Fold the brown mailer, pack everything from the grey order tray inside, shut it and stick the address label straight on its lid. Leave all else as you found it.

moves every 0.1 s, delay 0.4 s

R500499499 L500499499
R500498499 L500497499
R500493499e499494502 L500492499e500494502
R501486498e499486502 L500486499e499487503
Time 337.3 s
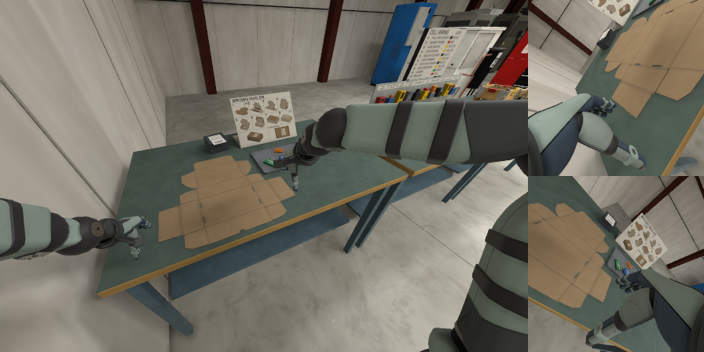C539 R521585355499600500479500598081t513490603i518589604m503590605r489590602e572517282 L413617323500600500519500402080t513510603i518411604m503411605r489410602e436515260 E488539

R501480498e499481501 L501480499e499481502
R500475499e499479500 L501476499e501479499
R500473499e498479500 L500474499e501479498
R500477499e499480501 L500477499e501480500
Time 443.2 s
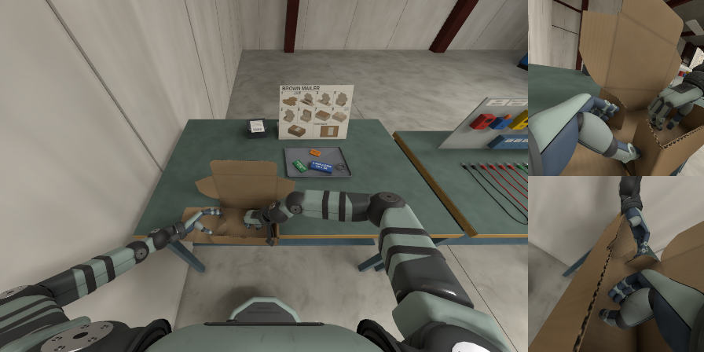C550 R490670327501600505406499534022t512520604i518554605m503555606r489556602e577596304 L458661329591540495488515402064t512498605i517421607m503421605r489420602e384606255 E500550

Ri501508502 L495499500t499521504i500494498m500494501
Rt500491503i501510503m500505502 L476500500t499524503i500488499m500493500
Rt500492503i501510503 L464500500t499520501i500489499m500494500
Rt500491503i500509503 L461499501e493490492
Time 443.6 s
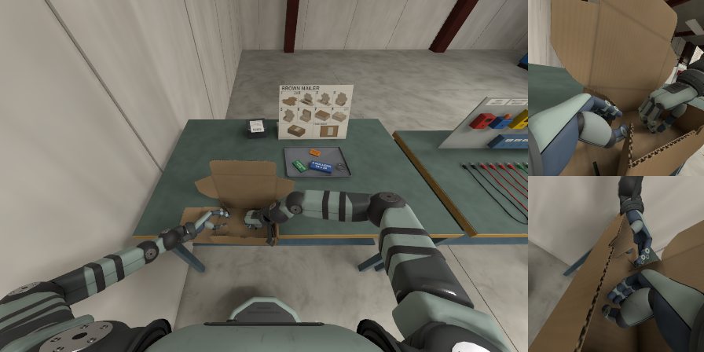C550 R490670327501600505406499534007t513529602i517547603m503551604r489556602e577596304 L466661328591540495488515402021t514467602i517437607m503430605r489420602e386609257 E500550

Rt500491502i500509502 L461494501e493490492
Rt500490502i500509502 L461483501t500506499i500498500r500502500
Ri501510502m500499500 L468479501t500506499i500497500m500498500r501500500
Rt500489502 L485488500
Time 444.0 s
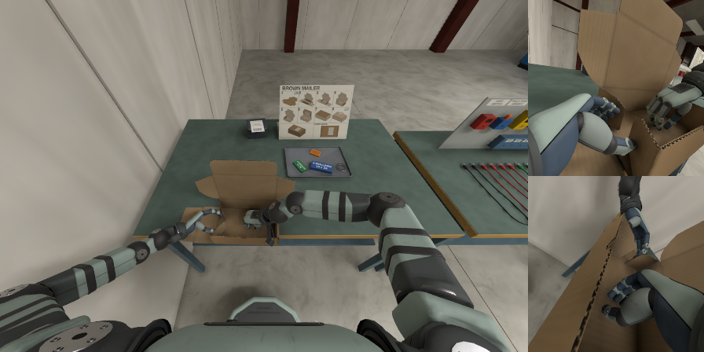C550 R490670327500600505406498534014t513527604i518552604m503556605r489556602e577596304 L455661328591540495488515402055t512492605i517425606m503423605r489420602e384606255 E500550

Rt500489502i501510502 L498497500m500499500r500499500
Rt500488502i500510501
Ri500510501
Rt500487502i500510501 L499500496502500503500t500496500i500503500m500503500r500503500
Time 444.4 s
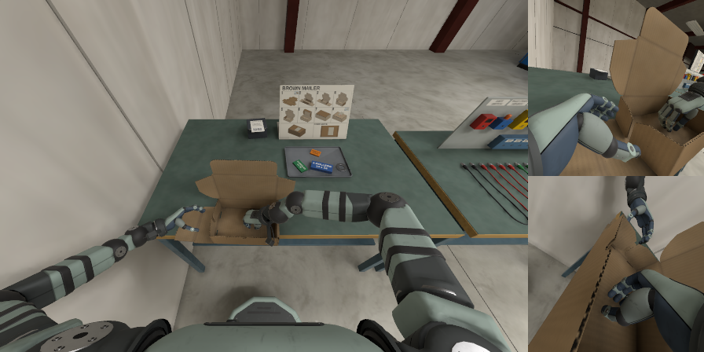C550 R490670327500600505406498534016t513526604i518553605m503556606r489556602e577596304 L440655329591541495488515402065t512499605i517421605m503421605r490421602e381599251 E500550

Rt500487501 L495501490507499508500t500495501i500501500m500501500r500504500
Rt500487501i500506501 L493501486511498512500t501482501i500509501m500505500
Rt500487501i500504501 L492501484512498514500t500499500i500501500m500502500
Ri500503501 L492501484511498515500t500492500i500505500m500503500
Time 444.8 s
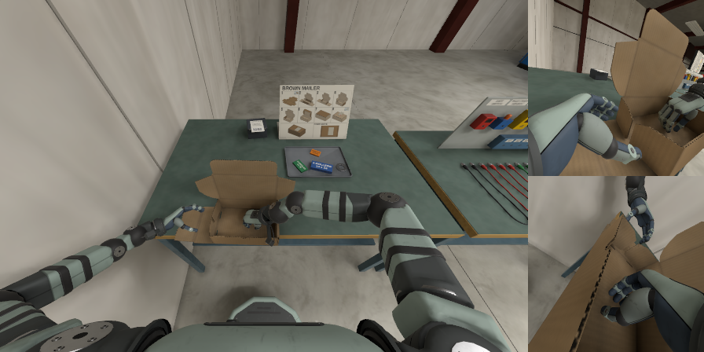C550 R490669327500600505406498534019t513525604i518558606m503555605r489556602e578596303 L440655329591541495488516402068t512501604i517420605m503420605r489420602e380598251 E500550

L493502485511498514500t500507499i500498499m500501500
Ri501502500 L492502485512498514500
Ri501501500 L492502484512497514500
Rt500492501 L493502484511497514500
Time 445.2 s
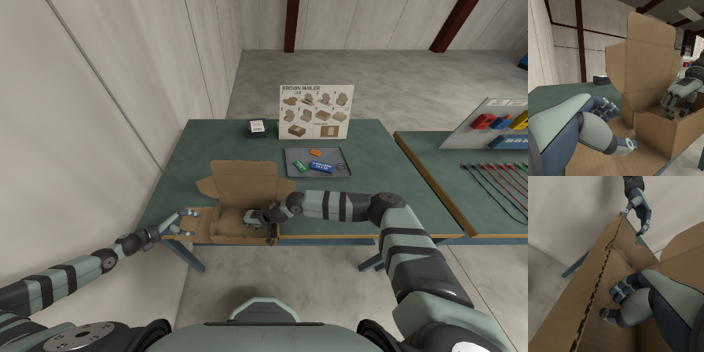C550 R490669327499600505406498534023t512522605i517559606m503555605r489556602e578596303 L436657323582557505487528405054t513491605i517426606m503424605r489424602e378592247 E500550

Rt500493501i500499500 L493502485511498514500m500499500
L493503484512498514500
Rt500494501i500498500 L493503484512498514500
L494502484511498514500
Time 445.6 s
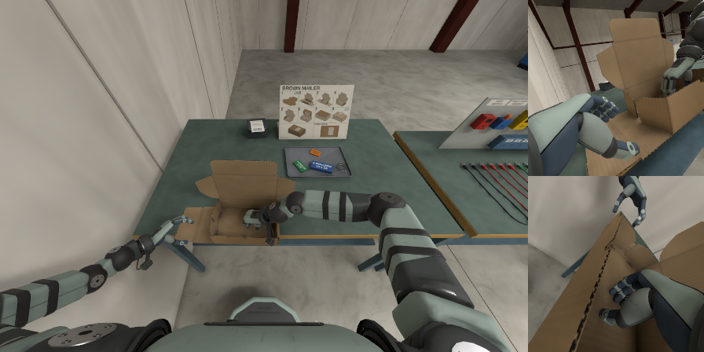C550 R490669327500600505406498534024t513521605i518559606m503555605r489556602e578596303 L432658317568571520484542411059t513496604i517424605m503425605r489424602e376586243 E500550

Rt500495501i500497500 L493502484511498514500
Ri500497500 L493503485512498514500
Rt500496501i500496500 L494503485512498514500
Rt500497501 L495507486511496511500
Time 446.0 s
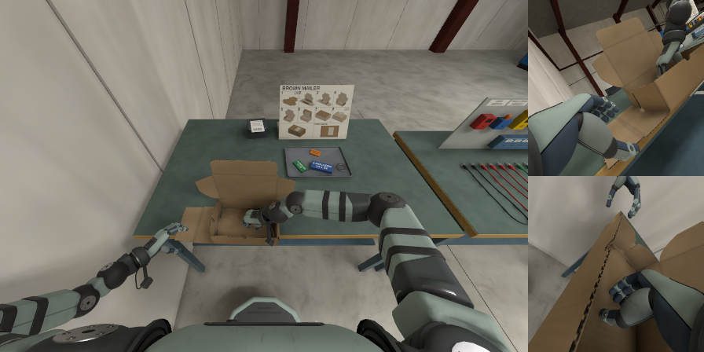C550 R490669327500600505406498534024t513520605i518559606m503555605r489556602e578596304 L428660311550578536477553418060t513497604i517424605m503424605r489424602e376582240 E500550

Ri500495499 L498513488511493506500
Rt500498501 L500518490511490502500e508540495
Ri500494499 L502522491511488499500
Rt500498501i500498500 L502524492511487497500
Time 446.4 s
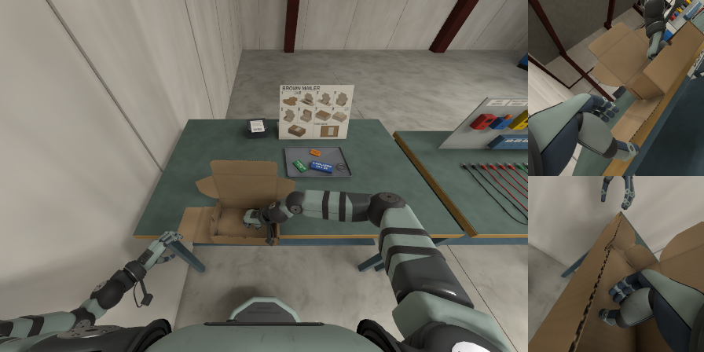C550 R490669327499600505406498534024t513520605i518558606m503555605r489556602e578596304 L424662305532579552468560427060t513497604i517424605m503424605r489424602e375582239 E500550

Rt501497500i500501500 L503524494512486497500e525554486
Ri500502500 L504529496512487497500e533555479
Ri500502500 L504539500511489498500e545559476
Ri500502500 L503539505509492499500e548551481
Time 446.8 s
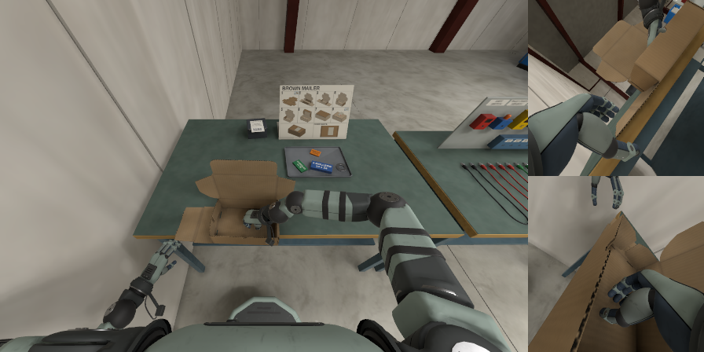C550 R490669327500600505406498534019t512522605i518553605m503555605r489556602e577596304 L423670301521570568479572433060t513497604i517424605m503424605r489424602e379598237 E500550

Rt501498501 L502523514504495500500e530529492
Ri500503501 L501507522e510510501
L500500526e502503505
L501500522e501502505
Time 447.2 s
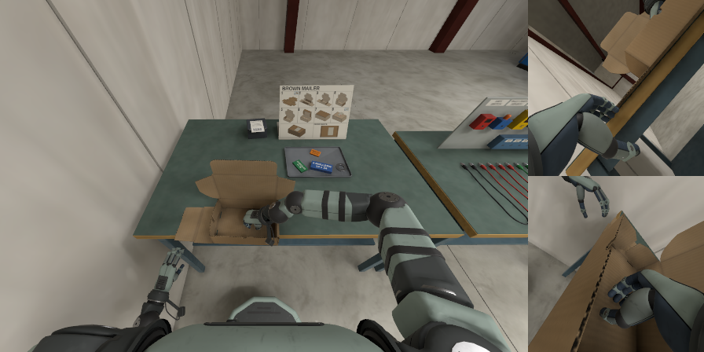C550 R490670327500600505406499534020t512522604i518554605m503555605r489556602e577596304 L423684301510556582494583444060t513497604i517424605m503424605r489424602e393623229 E500550

Ri500503501 L501500511
hold
Ri500504501 L501499500
hold
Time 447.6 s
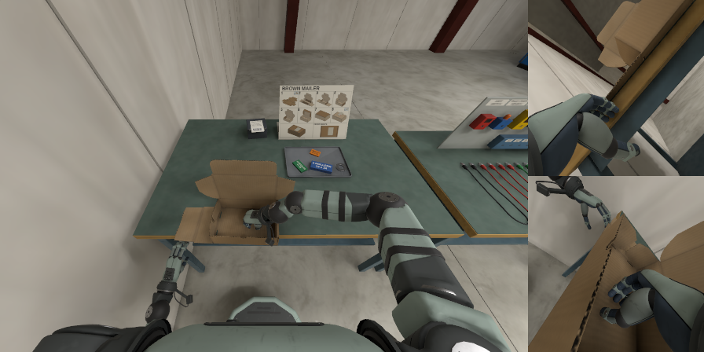C550 R490670327500600505406499534019t512523604i518554605m503555605r489556602e577596304 L423688311507554584495584446060t513497604i517424605m503424605r489424602e401631228 E500550

L500496500
Ri500505501 L500486500
L501477500499501500500
L501471500497504500500
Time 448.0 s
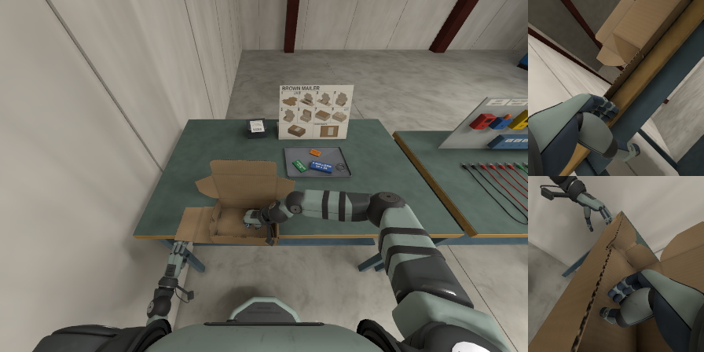C550 R490670327500600505406498534019t512523605i518554605m503555605r489556602e577596304 L423688312507555584495584446060t513497604i517424605m503424605r489424602e401631228 E500550

Ri500505501 L500471501495507500500
Ri500506501 L499474503494511501500
L499478504493515502500
L498480505492516502500
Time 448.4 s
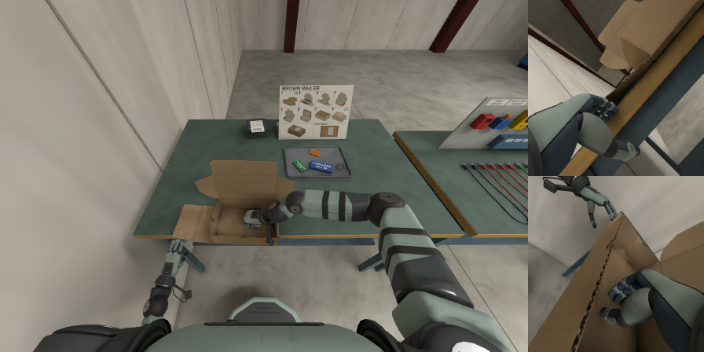C550 R490670327500600505406498534019t512523605i518554605m503555605r489556602e577596304 L423681312509556583494583445060t513497604i517424605m503424605r489424602e396626229 E500550

L498481505492516502500
L499483506493517503500
Ri500506501 L499485507493517503500
L498485508493517503500
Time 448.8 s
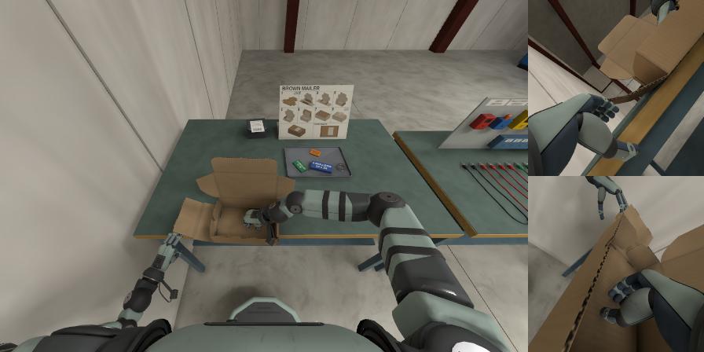C550 R490670328500600505406498534019t512523604i517555605m503555605r489556602e577596304 L423670313522564574482577439059t513497604i517424605m503425605r489424602e384610233 E500550

L499486508494517504500
L499486508494517504500
Rt502497501 L499485508494517504500
Ri501506501 L501485509495517504500i501499500
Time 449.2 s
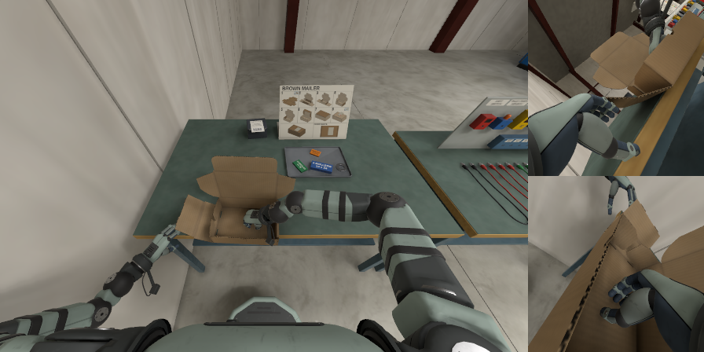C550 R490670328500600505406498534020t512523604i517555605m503555605r489556602e577596304 L423663315536572560462569439059t513497604i517425605m503424605r489424602e377594238 E500550

L503486509496517504500
L503486509497517504500
L504486509497517504500i500499500
L506486509497517505500
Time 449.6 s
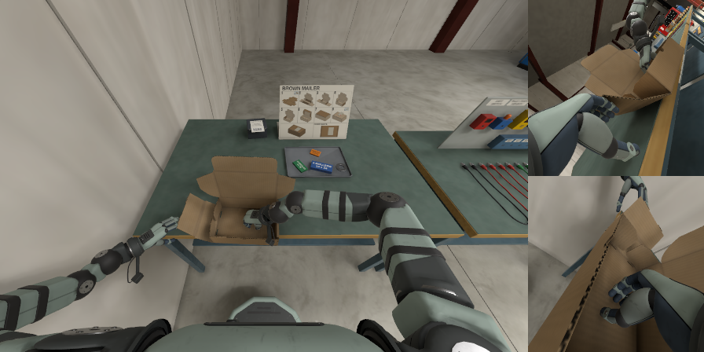C550 R490670327500600505406498534020t512523605i517556605m503555605r489556602e577596304 L423658318544579543443561446059t513497604i517425605m503424605r489424602e375584241 E500550

L508486510498517505500
Ri500504501 L511486510500517506500
L513486510502516506500
L514486509503516506500e507505526
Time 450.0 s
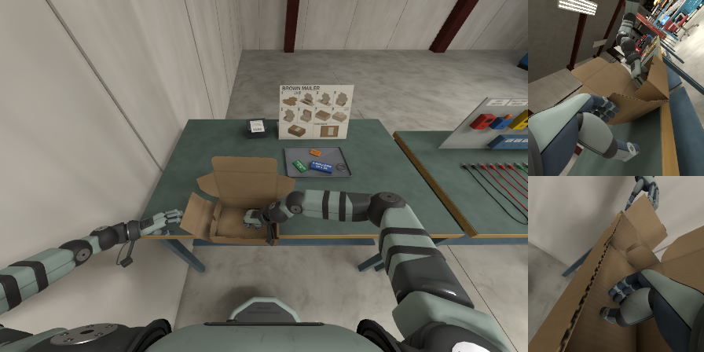C550 R490670327500600505406498534020t513523605i518556605m503555605r489556602e577596304 L425652321548583527426555461060t513497604i518425605m503424605r489424602e376583243 E500550

L516486508503515507500
Rt502497500 L521486507504513507500
L526487505504510506500
Ri500504501 L529487504504508506500
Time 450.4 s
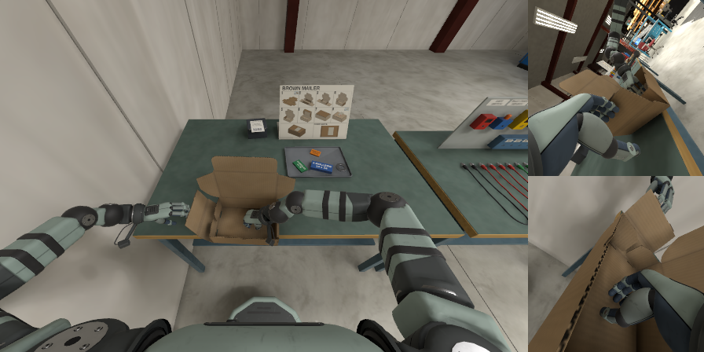C550 R490670327500600505406498534020t513523605i518556605m503555605r489556602e577596304 L429646325546587517414548482060t513497604i518424605m503425605r489424602e377587251 E500550

Ri500504501 L531490503503506506500
L532496501502503506500
L533503500501500506500
L531510499500499506500
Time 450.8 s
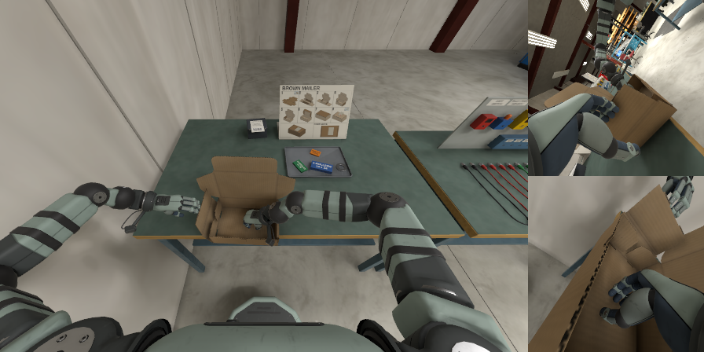C550 R490670327500600505406498534021t513522604i518556605m503555605r489556602e577596303 L438640328540591515408540501060t513497604i518424605m503425605r489424602e380587260 E500550

Rt502498501 L527516499500499507500
L523523499500499508500e510514513
Rt502499501 L517527499500499508500e510515511
L510530498500499508500i499500500e509513509
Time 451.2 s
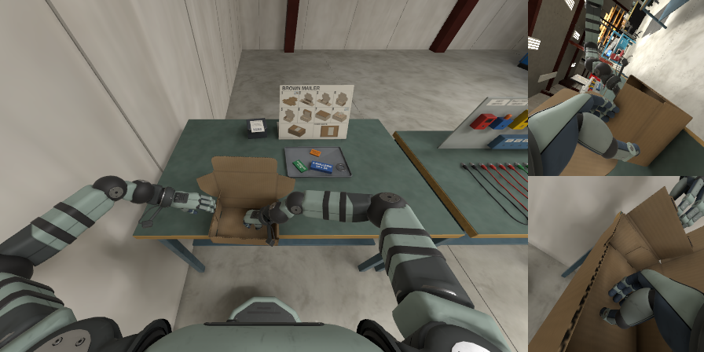C550 R490670327500600505406498534021t513522604i518556605m503555605r489556602e578596303 L451639328532593517405531506059t513497604i518425605m503424605r489424602e382588265 E500550

Ri500503501 L505527499500499507500
L502515499
Li500501500
hold
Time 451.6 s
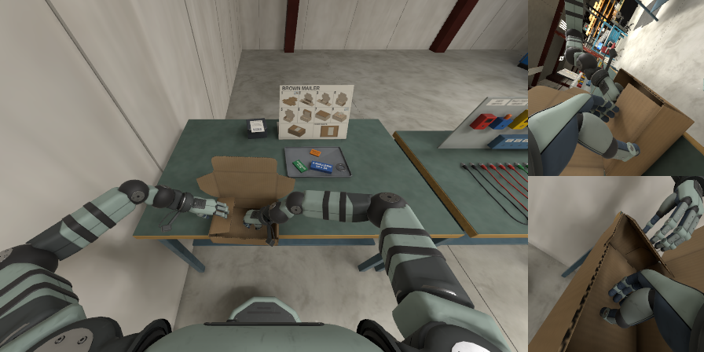C550 R490670327500600505406498534020t513523604i518556605m503555605r489556602e577596303 L459650328521596517402520504060t513497604i518424605m503424605r489424602e386593271 E500550

hold
L498506500500499501500t500497500i501503500m500503500r500503500
L496513500t500493500i501507500m500506500r500507500
Ri500502501 L497513501499500501500t500490500i501510500m500510500r500510500
L499510501498501500500t500489500i500501500m501500500r500511500
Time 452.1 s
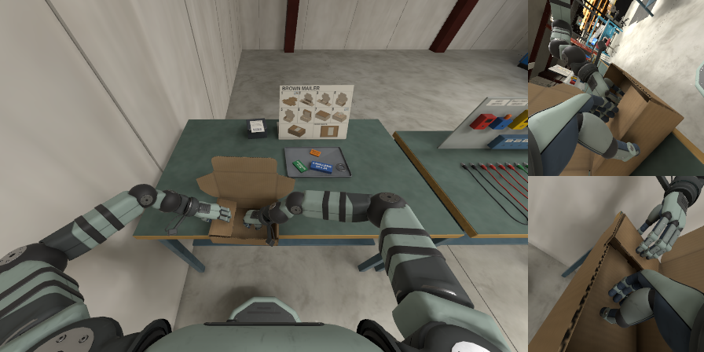C550 R490670327500600505406498534020t513523604i518556606m503555605r489556602e577596303 L460655328516597517401516504060t513497604i517424605m503424605r489424602e387596272 E500550

L499507502498501499500t500495500i500504501m500500499r500502500
Ri500502500 L500505503498501499500i500502500m500498500
L502504504497501499500t500496500i500508500m500504500r500501500
L502505504497501498500i500507500r500501500
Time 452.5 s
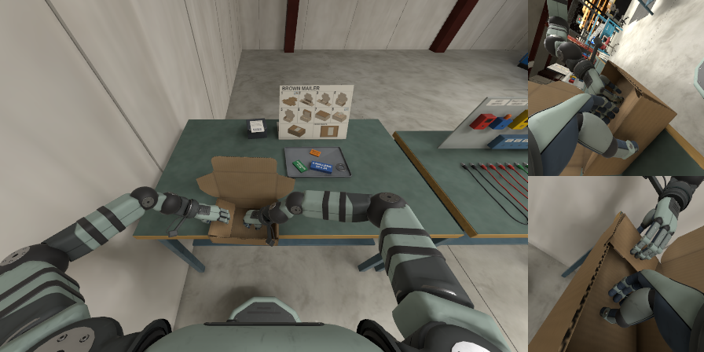C550 R490670327500600505406498534020t513523604i518556606m503555605r489556602e577597303 L459659328516597517401515503051t513491604i518428605m503428605r489430602e388597272 E500550

L501505504498500498500t500495500m500504500
L501504503498500498500t500494499i499505500m500503500r500501500
L500504502498500498500t500492499i499505500m500503500
L499504502498500498500t500490498i499506499m500504499
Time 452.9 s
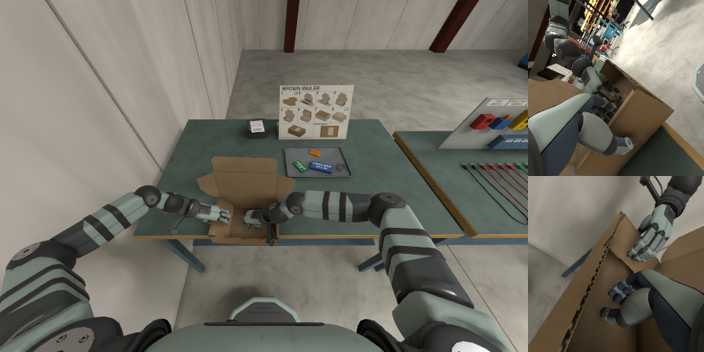C550 R490670327500600506406498534020t512523604i517556605m503555605r489556602e577597304 L459662329518598512402517504045t513487605i518430605m503428605r489433602e390598275 E500550

L498504501498500499500t500490498i499507499m500504499r500501500
L498503501498500499500t500490498i500508499m500504499r500502500
L499503501t500491499i500508499m500504500
L499502501499500499500t501491499i500509499m500505500r500502500
